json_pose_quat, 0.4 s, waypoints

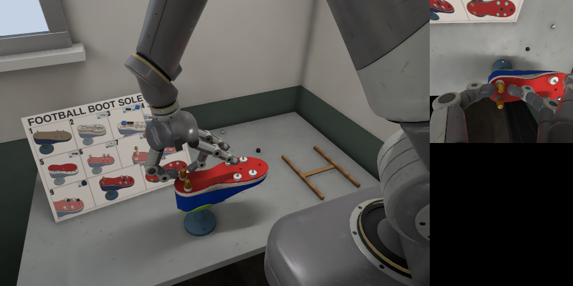R 448 221 178, 0 -12 -99, -2 -99 12, 23, tips 0 -24 158, 30 124 158, 0 22 160, -30 124 158. Base. Camera -78 331 656, 76 -28 -59, -36 -93 -2
{"arm": {"position": [0.448, 0.221, 0.178], "rotation": [0.062, 0.998, -0.009, 0.000], "gripper": 0.023, "thumb": [0.000, -0.024, 0.158], "index": [0.030, 0.124, 0.158], "middle": [0.000, 0.022, 0.160], "ring": [-0.030, 0.124, 0.158]}, "base": [0.000, 0.000, 0.000]}

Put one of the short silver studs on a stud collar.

{"arm": {"position": [0.473, 0.188, 0.199], "gripper": 0.022, "index": [0.030, 0.124, 0.157], "ring": [-0.030, 0.124, 0.157]}}
